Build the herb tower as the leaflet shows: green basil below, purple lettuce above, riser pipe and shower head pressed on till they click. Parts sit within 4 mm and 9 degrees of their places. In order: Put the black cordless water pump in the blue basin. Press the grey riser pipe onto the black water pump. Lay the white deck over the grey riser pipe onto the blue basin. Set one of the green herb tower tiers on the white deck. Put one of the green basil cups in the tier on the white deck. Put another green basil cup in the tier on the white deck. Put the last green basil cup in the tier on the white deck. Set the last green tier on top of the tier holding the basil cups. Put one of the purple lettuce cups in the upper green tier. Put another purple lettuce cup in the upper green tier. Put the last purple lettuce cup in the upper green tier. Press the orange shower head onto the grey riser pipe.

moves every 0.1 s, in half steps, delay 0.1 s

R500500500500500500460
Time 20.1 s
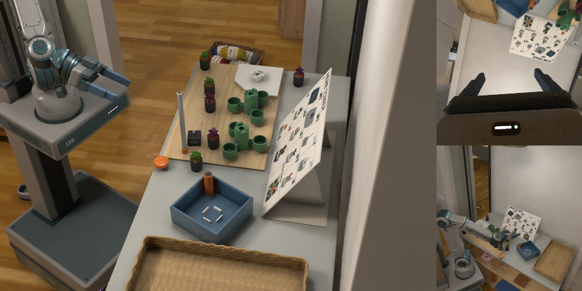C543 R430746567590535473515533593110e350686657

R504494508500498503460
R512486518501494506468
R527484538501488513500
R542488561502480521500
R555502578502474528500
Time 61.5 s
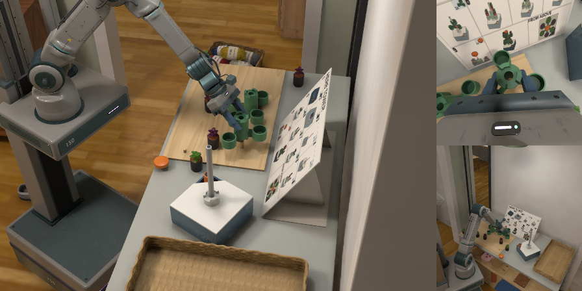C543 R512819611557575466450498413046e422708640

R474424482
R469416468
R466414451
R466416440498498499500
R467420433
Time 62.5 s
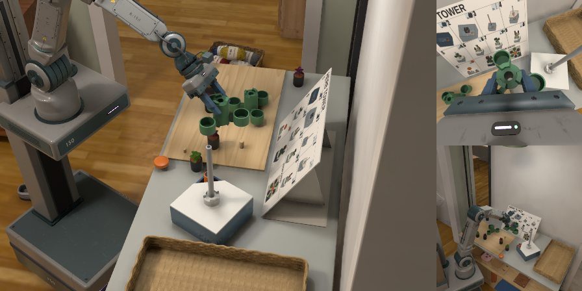C543 R495780584557576468452499412046e389690624

R473436417
R476436415499498502500
R478438413499496502500
R483444410
R487450408500498500500
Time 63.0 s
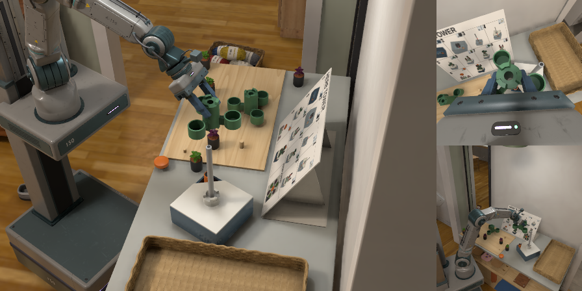C543 R488763561557576470454499411046e379690616

R491468408
R496488412
R500502434501498498500
R503508458
R502506480
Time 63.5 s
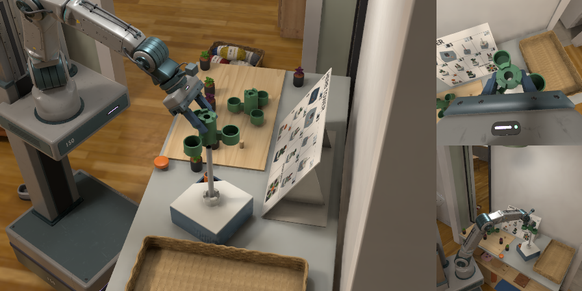C543 R486758540558577472456500410046e378694603

hold
hold
R499498502
hold
hold
R499508502
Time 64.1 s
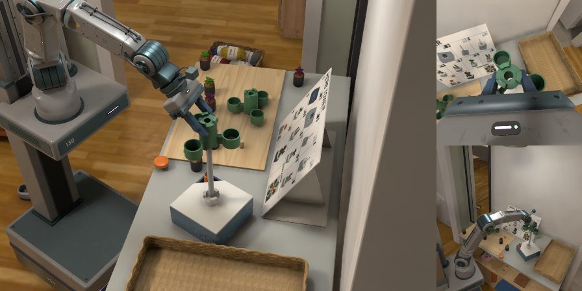C543 R487759539558577471456500410046e379695601

R499516502
R500520500499502502500
R500518500
R499518502
R497518500
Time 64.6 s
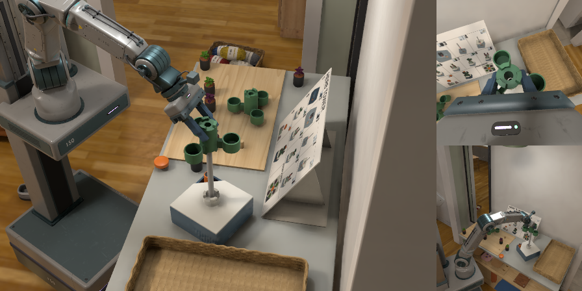C543 R487763539557577470455499411046e380695600

R500518500
R500518500
R500520500
R498524499
R500538500
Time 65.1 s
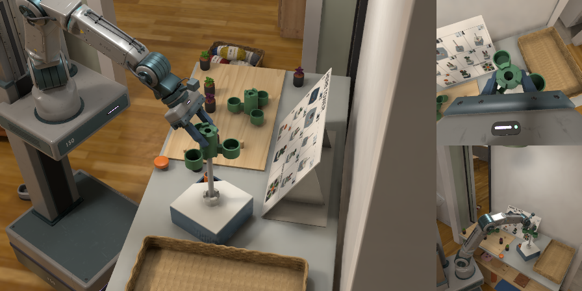C543 R487769539557577470455499411046e381696600

R500554500
R499570502
R499578502
R499584502
R499582502
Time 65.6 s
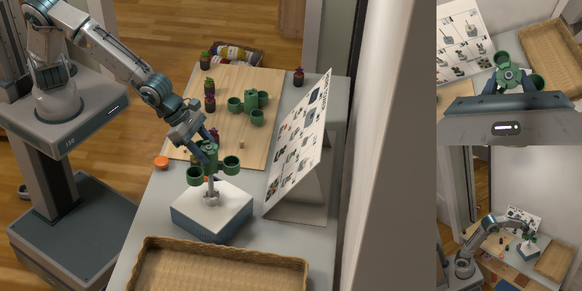C543 R486786539557577470455499411046e384699596

R500572500
R498558499
R497544500
R499534502
R502528501
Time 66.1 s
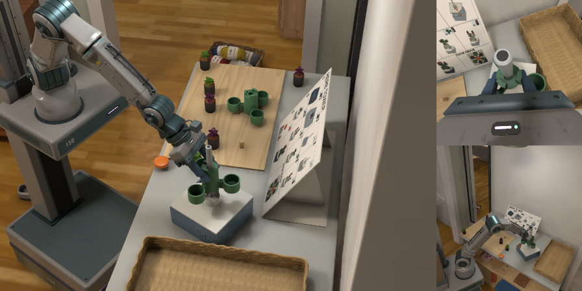C543 R486803539557577470455499411046e391704592

R500528500
R500526500
R497522500
R497514500
hold
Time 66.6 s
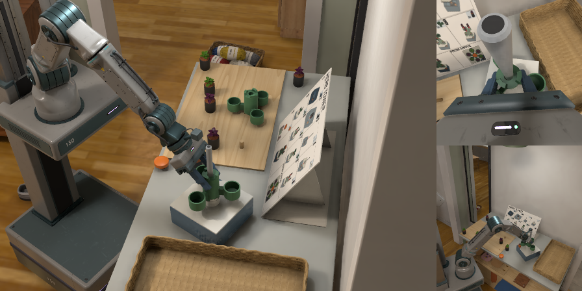C543 R486810539557577470455499411046e395706590

R500502500500500500500
hold
R500502500500500500518
hold
hold
hold
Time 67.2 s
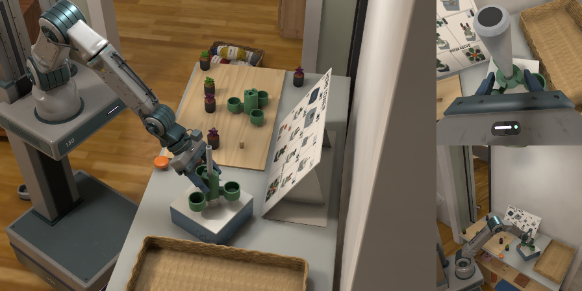C543 R486810539557577470455499411064e395707590

R499498502
R491488506
R480474511
R469460517500498500500
R461458524502498501500
R462470537504498505500
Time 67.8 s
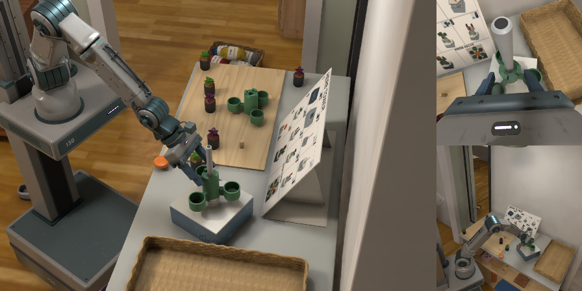C543 R481804542557577471456499410064e390703593

R468488553506498509496
R470510577507498515500
R472524595509496519500
R475536605509496521500
R478544604510496524500e525490542
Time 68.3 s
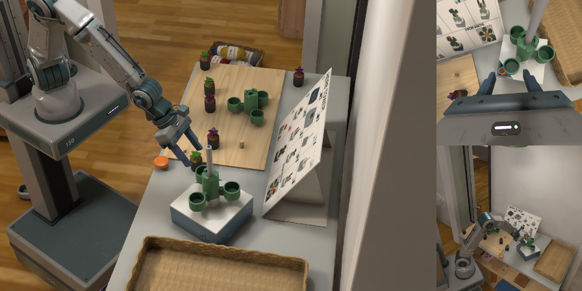C543 R473804561549584477458500409060e385696603

R484548606510496524500
R488552601510496524500
R491556594509496521500
R493560580509496519500
R492552553505498513500
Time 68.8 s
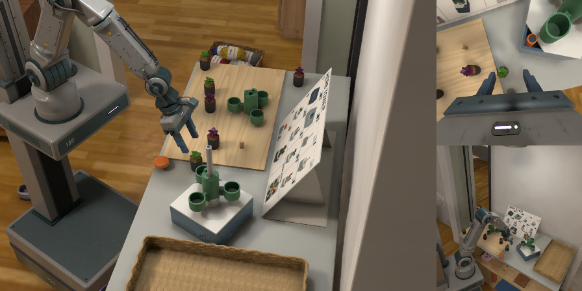C543 R469818588531594486461499408060e394695613

R495538528504498508500
R498520513
R500506503502500501500
hold
R500498500
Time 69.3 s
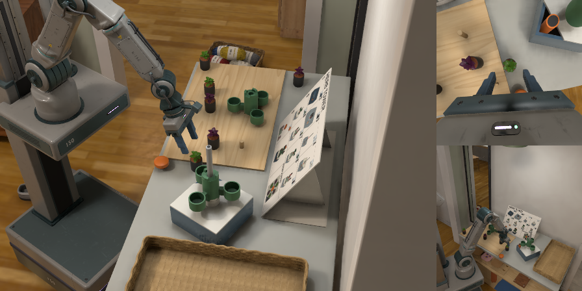C543 R469825594526596488462499408060e401698614

hold
hold
R501510498
R505522496
R512538494
R515550493
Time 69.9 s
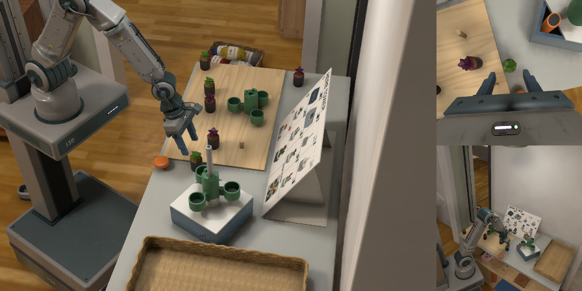C543 R469827593526596489462499408060e403699613

R515554493
R512546494
R511534495
R507524497498500499500
R501512498
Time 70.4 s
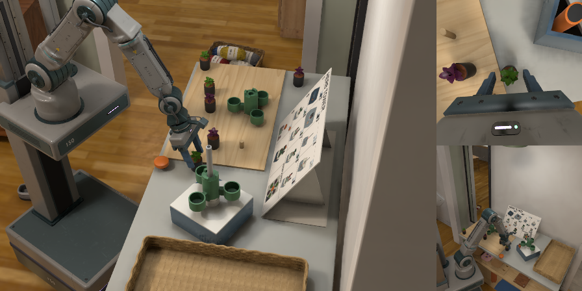C543 R473839591526596488462499407060e413707611

R500504500
R500500500
R500500500500500500473
hold
hold
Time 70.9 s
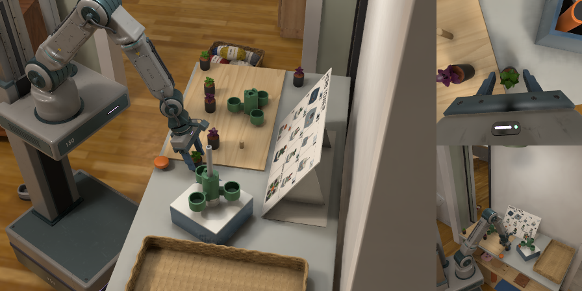C543 R473841591526596488462498407051e415708612

R500500500500500500492
R500496500
R500482500
R498466499
R498460499
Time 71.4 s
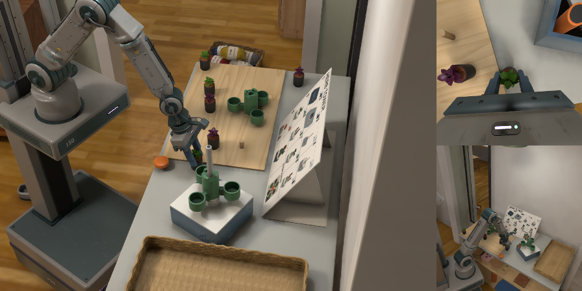C543 R473838591526596488462498408038e414707612

R500462500
R500476500
hold
hold
hold
R500486497
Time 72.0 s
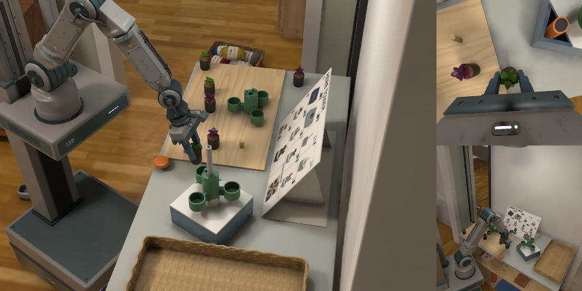C543 R473832591526596488462498408038e408703612

R499470494500502500500
R500448486500506500500
R503432478499508502500
R507420466500510500500
R512418455500510500500
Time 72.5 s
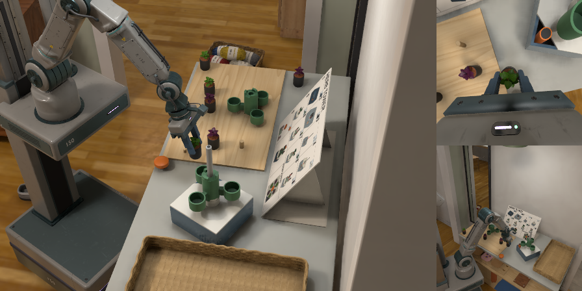C543 R473822588525596487459498409038e402699612

R519422442500512500500
R523430433500512500500
R521446422500512500500
R519460413500512500500e502514462
R515480413500512500500
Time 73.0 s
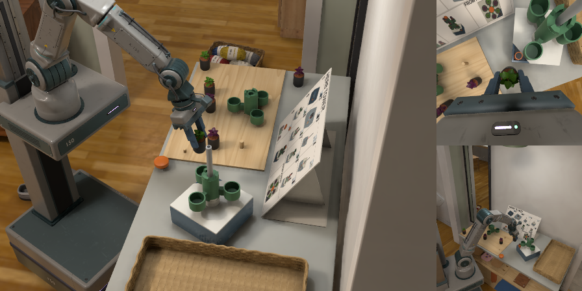C543 R477802572523596484449498414038e395697609

R510498419500508500500
R505508440498506499500
R505508462
R501504484
R499500494
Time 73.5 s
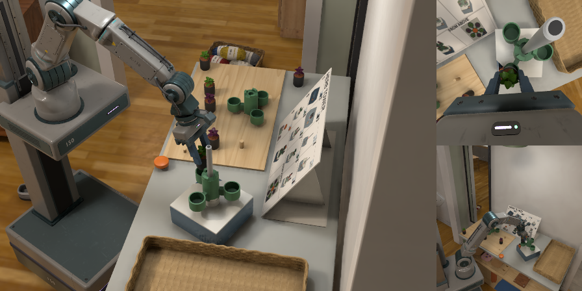C543 R480801555522596483443498418038e398702600

hold
hold
hold
R501508498500502500500
R501516498
R500522500
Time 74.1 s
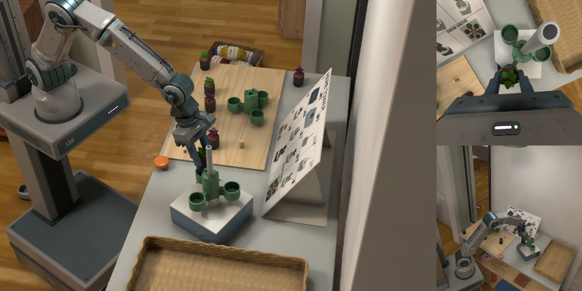C543 R480802554522596482443498418038e398702600

R497522500
R500522500
R500526500
R500528500
R500524500
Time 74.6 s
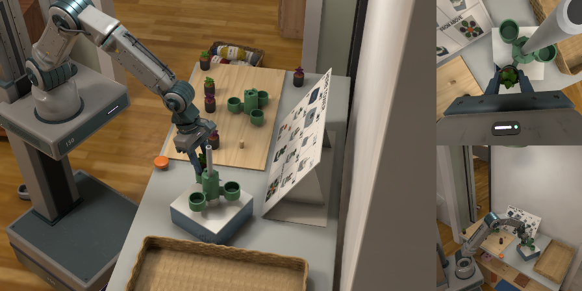C543 R480808554522596482442498418038e400704599

R499514502
hold
R500500500
hold
R501500498500500500514
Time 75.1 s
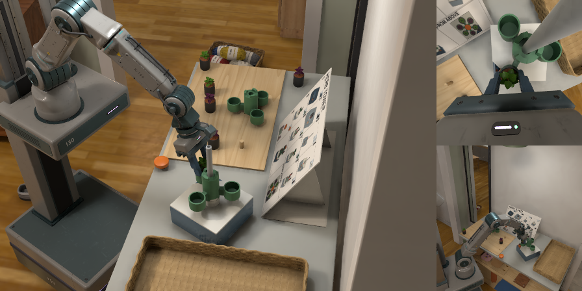C543 R480811554522596482443498418038e402705598

R500500500500500500512
hold
hold
R498498499
R496484502
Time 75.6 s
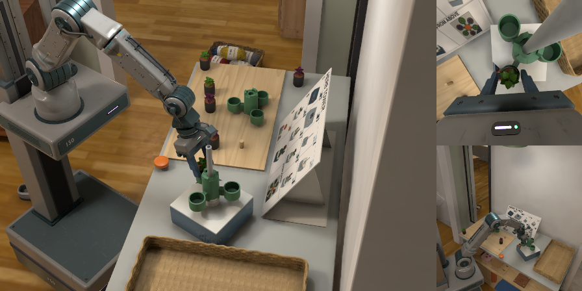C543 R480812554522596482443498418050e402705598

R491468506
R486452512
R483444520502498501510
R482450539502492501500
R480464559502488501500
